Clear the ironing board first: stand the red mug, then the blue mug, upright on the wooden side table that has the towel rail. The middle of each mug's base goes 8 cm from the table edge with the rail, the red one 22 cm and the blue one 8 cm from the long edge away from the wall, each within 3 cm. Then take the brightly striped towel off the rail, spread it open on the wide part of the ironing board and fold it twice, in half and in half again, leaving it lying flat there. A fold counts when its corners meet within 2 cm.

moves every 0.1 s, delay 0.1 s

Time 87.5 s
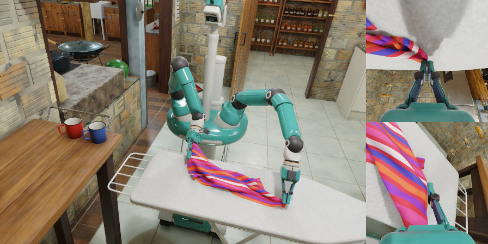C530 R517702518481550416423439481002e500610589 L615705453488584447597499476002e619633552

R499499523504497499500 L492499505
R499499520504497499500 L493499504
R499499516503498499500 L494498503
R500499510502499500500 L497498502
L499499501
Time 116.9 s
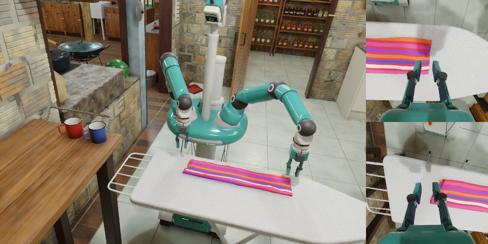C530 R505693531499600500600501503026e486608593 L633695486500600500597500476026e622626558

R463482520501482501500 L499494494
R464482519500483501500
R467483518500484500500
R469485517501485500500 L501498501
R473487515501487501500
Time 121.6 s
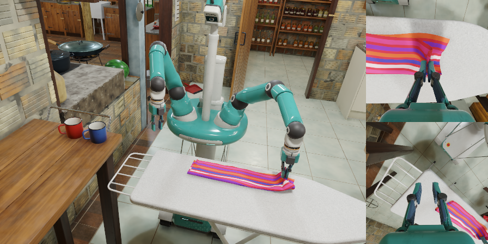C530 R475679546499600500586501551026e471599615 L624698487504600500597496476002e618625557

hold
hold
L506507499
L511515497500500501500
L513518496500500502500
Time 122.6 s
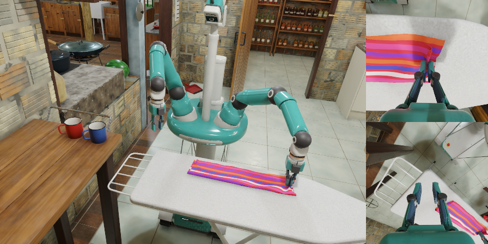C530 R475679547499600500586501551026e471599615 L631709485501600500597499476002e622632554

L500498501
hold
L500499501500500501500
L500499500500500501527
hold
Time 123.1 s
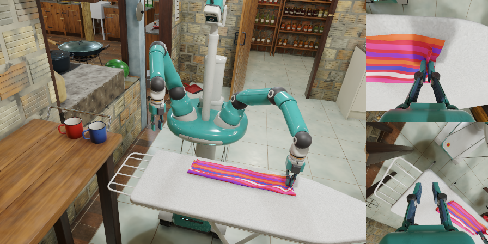C530 R475679547499600500586501551026e471599615 L631709485500600500597500476002e622632554

L498498501
L497498502
L497499502
L498499501
hold
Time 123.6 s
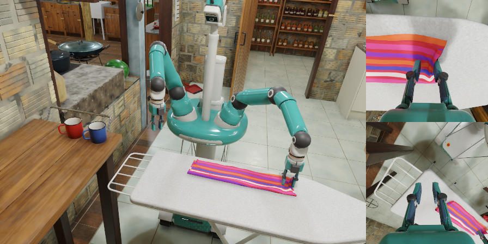C530 R475679547499600500586501551026e471599615 L630709485500600500597500476029e622632554

L500501501
L500504501
L501505501
L501503500
L500502500
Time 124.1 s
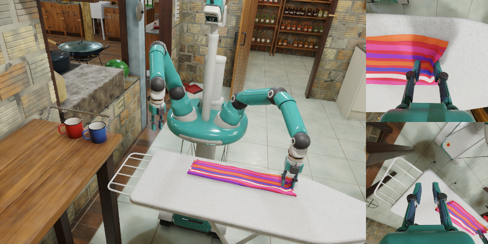C530 R475679547499600500586501551026e471599615 L630711485500600500597500476030e622632554

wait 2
L501502500500500500490
L501502500500500500490
L500502500500500499490
L500503500
L501503500500500500490
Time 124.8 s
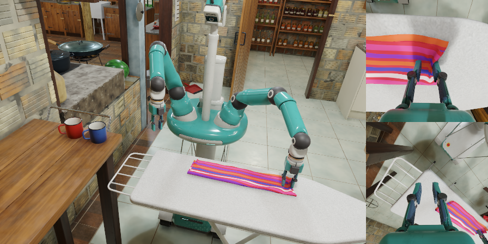C530 R475679547499600500586501551026e471599615 L630711485500600500597500476021e622632554

L502503500500500500490
L502503500500500499490
L501503500500500499490
L501503501500500500493
L502503501500500500495
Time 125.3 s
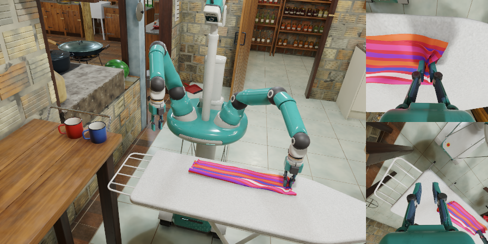C530 R475679547499600500586501551026e471599615 L629711485500600500597500476010e622632554

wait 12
L501504500
hold
L502503500
hold
hold
hold
hold
L501504501
hold
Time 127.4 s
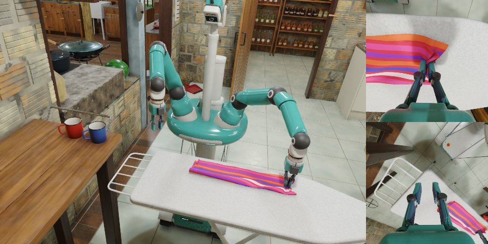C530 R475679547499600500586501551026e471599615 L630711485500600500597500476004e622632554

hold
L501503500
hold
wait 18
R511503496500504500500 L493494503500500498500
R524507491500509500500 L484484505500500497500
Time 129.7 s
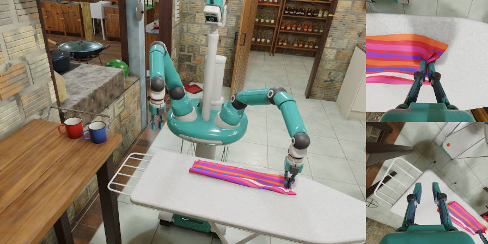C530 R475679546499600500586501550026e471599615 L629710485500600500597500476004e622632554

R533510487500514500500 L478474507499500497500
R538512485499517500500 L475468508499500496500
R542514484499517500500 L475467508499500496500
R543514483499517499500 L476470507499500496500
R543514483500518499500 L480475506500500497500
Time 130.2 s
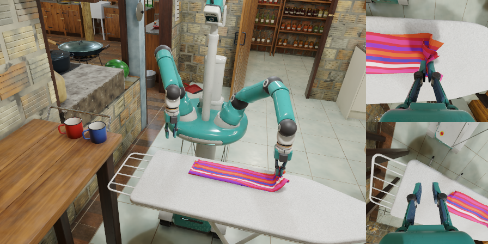C530 R495687539498600500597501524026e478602605 L617696489507600498597492476004e616621559

R542514483500518500500 L483479506500500498500
R541514484499518500500 L491487504
R540513485499517499500
R536511486499515499500 L500499500500500500500
R532510488499513500500 L500499500
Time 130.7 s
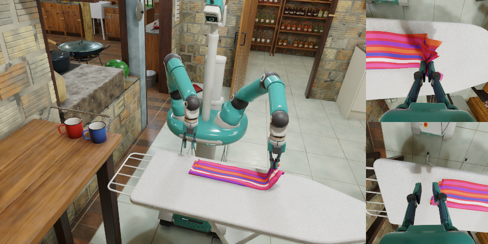C530 R518695530499600501600501491026e491608592 L611689490510599498596490476004e612617562

R526508490499511500500
R520506492500509499500
R512503496
hold
R500499501499500500500
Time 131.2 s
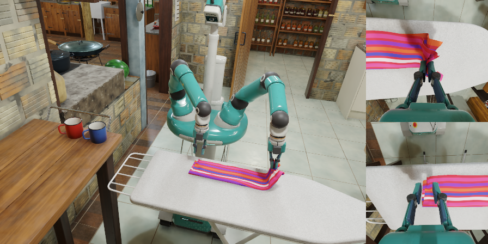C530 R529699526499600501597501476026e500614586 L611689490510599498596489476004e612617562

hold
hold
R501509503500500500496
R502519505
R501523505
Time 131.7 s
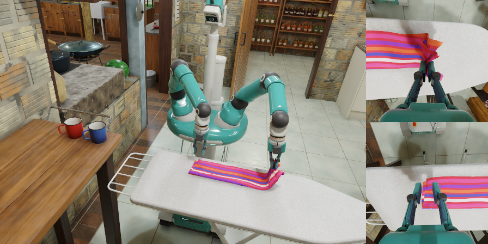C530 R529702527499600500597501476025e500614586 L611689490510599498596490476004e612617562

R501521504
R501517503
R500512501
R500506500
hold
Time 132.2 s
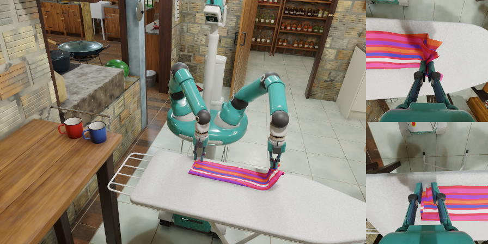C530 R530710528499600500597501476022e501617583 L611689490510599498596490476004e612617562

hold
hold
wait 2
R499503501501500501478
hold
R499502501
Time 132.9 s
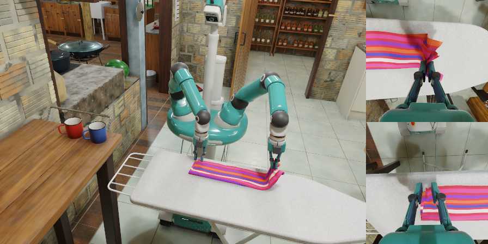C530 R530711528500600500597500476022e501617583 L611689490510599498596490476004e612617562

hold
hold
R499501501
hold
hold
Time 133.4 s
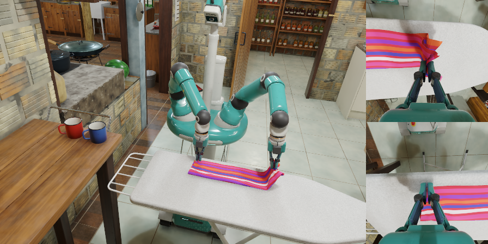C530 R530711528499600500597501476002e501617583 L611689490510599498596490476004e612617562

hold
R498496500500500500500
R498492499
R497492496500500499500
R496495495
R495500496
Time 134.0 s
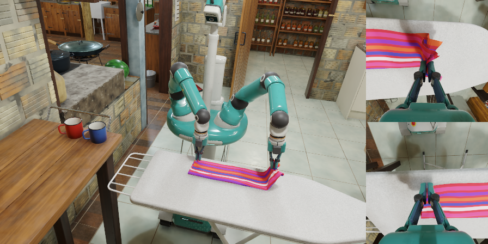C530 R529709527500600500597500476002e500617583 L611689490510599498596490476004e612617562

R497503497
R499502498
hold
hold
hold
R500499501500500500518
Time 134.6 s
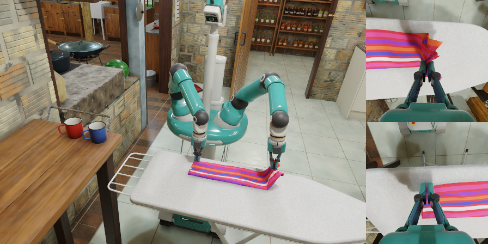C530 R528710525500600500597500476002e499618582 L611689490510599498596490476004e612617562

hold
hold
hold
hold
hold
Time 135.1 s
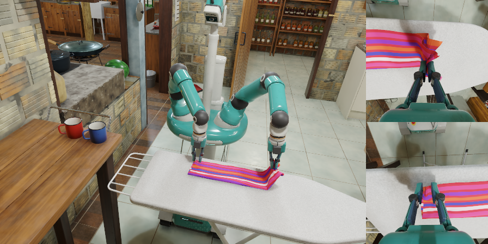C530 R528710525500600500597500476020e499618582 L611689490510599498596490476004e612617562

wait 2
R498484501
R495471502500498500500 L498498501
R485470506498492500500 L488492504499500498500
R474476511497487500500 L476485507499500496500
R467483513497484499500 L466480509499500494500
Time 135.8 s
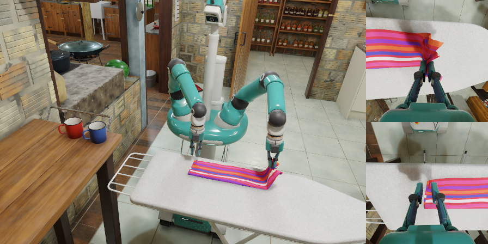C530 R523700527500600498599500484020e497613586 L607687491512599497596488476004e611616562

R466489513496482499500 L460478510498500494500
R466491513496481499500 L457481511498500494500
R466491513496481499500 L456485512498500493500
R466491514496482499500 L455492512499500493500
R466491514496482500500 L454499512499500494500
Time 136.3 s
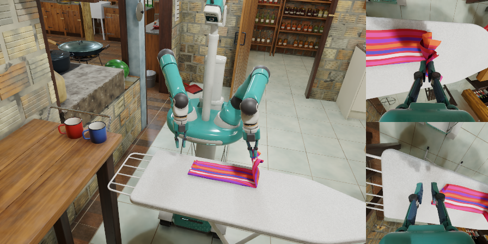C530 R504694533505600491598497518020e483605598 L584678496524597494594475476004e599610565

R466491513496482500500 L455507512499500495500
R467492513497482500500 L456513513499500495500
R468492512497483499500 L457518512498500495500
R471492511497484499500 L459521511498500496500
R475493510497486500500 L462523511499500496500
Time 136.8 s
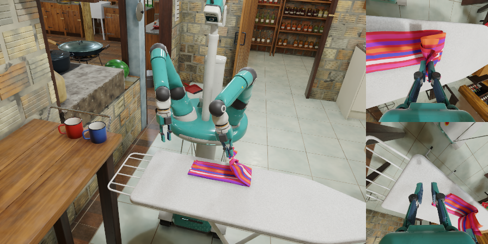C530 R485690540510599486587498550020e472601610 L559685502535593492591464477004e583613564

R479494509497488500500 L465523510499500496500
R483495507498490500500 L469522508499501497500
R487496506499493500500 L474519507499501498500
R493497503 L480516506499500499500
R499498501500499500500 L486512505500500499500
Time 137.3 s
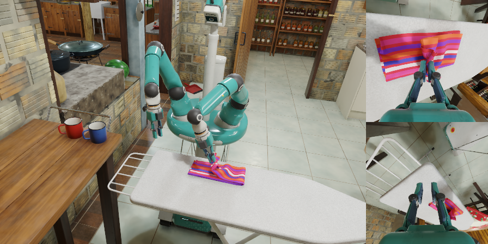C530 R476688543514598485576500565020e467600617 L542697506541591490588458477004e568621561

L493506503
L498501501
hold
hold
hold
L495504502500500503500
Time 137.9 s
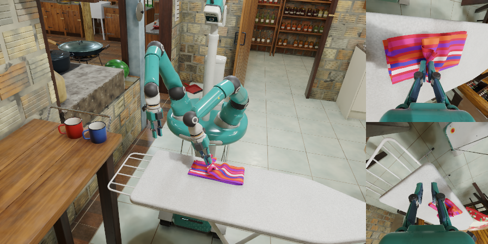C530 R476688543514598485576500565020e467600617 L539700507541591490588458477004e564623560

L489510504501500505500
L488512504502500506500
L488511503502500506500
L490509503501500505500
L493506503501500504500
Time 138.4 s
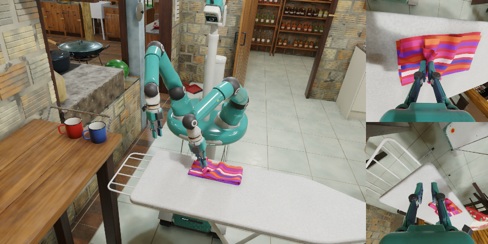C530 R476688543514598485576500565020e467600617 L534706508533594492591466476004e563625560

L496502502
L499500501
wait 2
R500499501500500500540 L500498501500500500540
R500499501500500500540 L500498500500500500540
R500499501500500500540 L500498500499500500540
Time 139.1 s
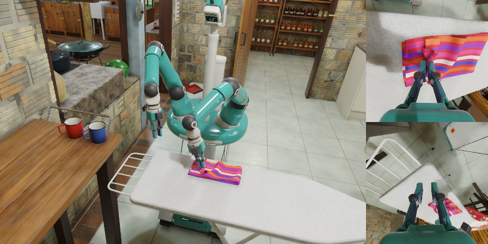C530 R476688543514598485576500565020e467600617 L532707509530595493592469476004e563625559

R500498501500500500540 L501499501500500500540
R500498500500500500540 L501499501500500500533
R500498500500500500540
R500499501500500500540
R500499501499500500528
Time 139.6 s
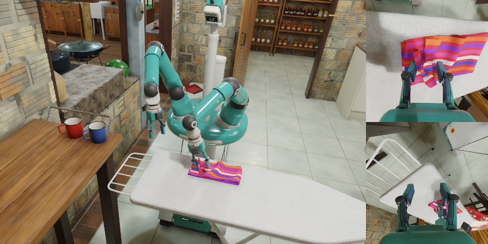C530 R476688543514598485576499565068e467600617 L532707509530595493592469476046e563625560

hold
hold
hold
hold
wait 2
L501499500502500507500
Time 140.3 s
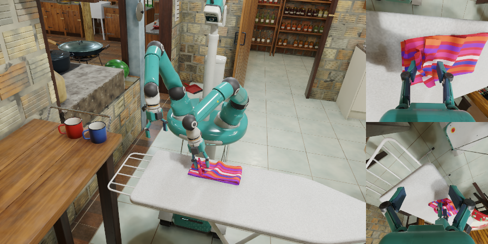C530 R475688543514598484576500565096e466600617 L532707509530595493592469476046e563625560

L503500500504500514500
L505500501504499517500
L502500502504499517500
L491500504504500514500
L480500507503500509500
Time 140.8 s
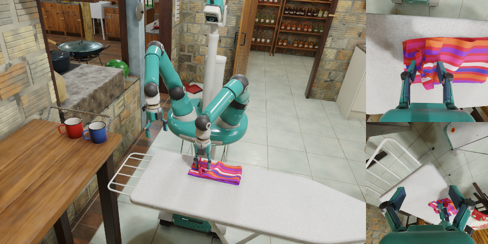C530 R476688543514598484576500565096e466600617 L533708509505600499597495476046e573621559

L473499510501500505500
L470498511
L469496511500500501500
L472492510
L481481507500500500500
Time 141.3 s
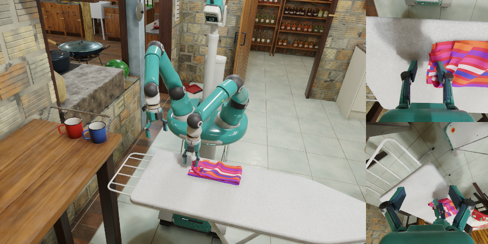C530 R475688543514598484576500565096e467600617 L517708514498600501597502476046e567622560

L492473504500500499500
L507472500500500498500
L519476497
L526480494
L527483494
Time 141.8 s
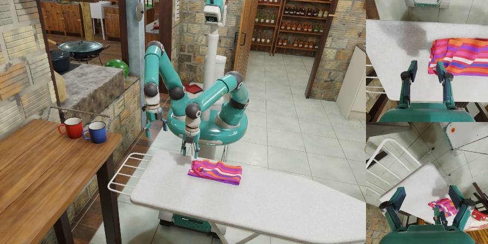C530 R475688543514598484576500565096e467600617 L519695514500600501597500476046e567618563

L523486496
L517489497
L510494498
hold
hold
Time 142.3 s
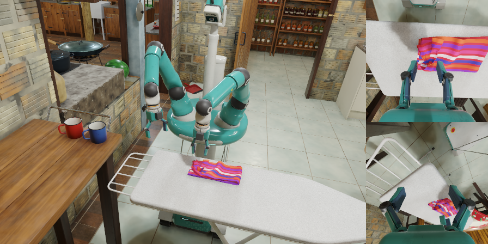C530 R475688543514598484576500565096e466600617 L529690512500600501597500476046e575614564

hold
hold
L496506507500500500482
L492515513
L491518515
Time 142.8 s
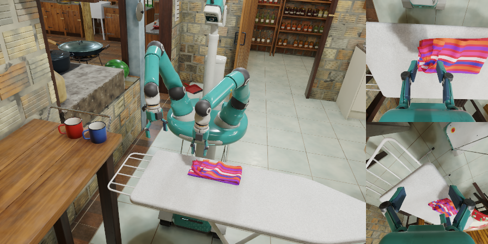C530 R476688543514598484576500565096e466600617 L527692514500600501597500476042e574614565

L491517514
L492515512
L493512510
L497507506
hold
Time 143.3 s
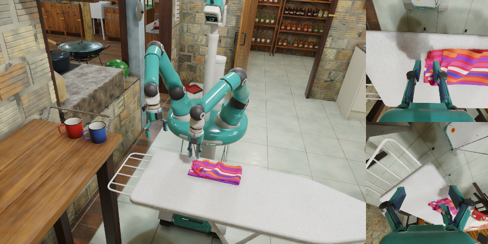C530 R475688543514598484576500565096e467600617 L523701520500600501597500476028e571615565

hold
hold
L501503491499500500496
L502508483
L502512483
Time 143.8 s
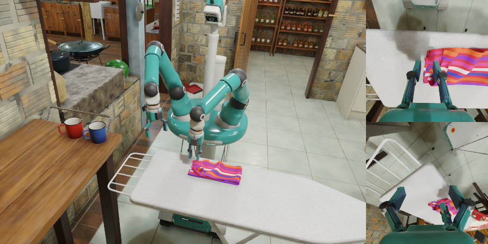C530 R475688543514598484576500565096e467600617 L523703518500600500597500476026e571616564

L501513488
L501512493500500500500
L501509497
L500505499
L500501501
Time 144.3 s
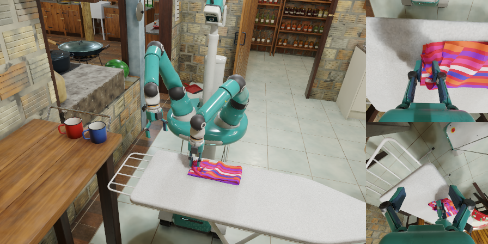C530 R475688543514598484576500565096e466600617 L524709513500600500597500476024e570621560

hold
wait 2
L500499500500500500490
L500499500500500500490
L500499501500500500490
hold
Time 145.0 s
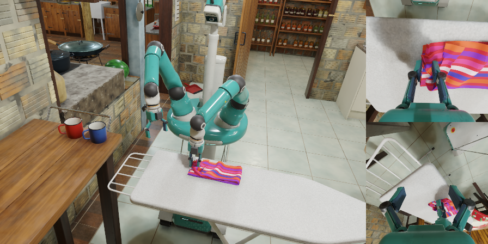C530 R475688543514598484576500565096e467600617 L524710513500600500597500476021e570622560

L500498501500500500492
L501498500500500500493
L501498500500500500493
hold
L500499501500500500495
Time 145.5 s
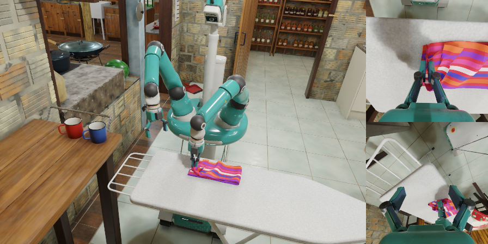C530 R475688543514598484576500565096e467600617 L524710513501600501597500476004e570622560

hold
hold
hold
hold
hold
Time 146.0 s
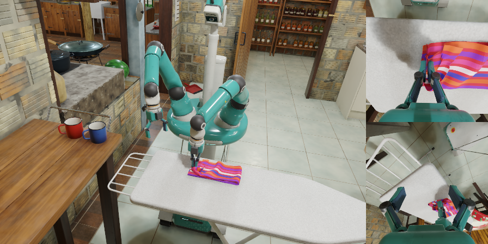C530 R475688543514598484576500565096e467600617 L524710513501600501597500476002e570622560

L500496502
L500495504
L501495507
L501497510
L501500510
L500502507
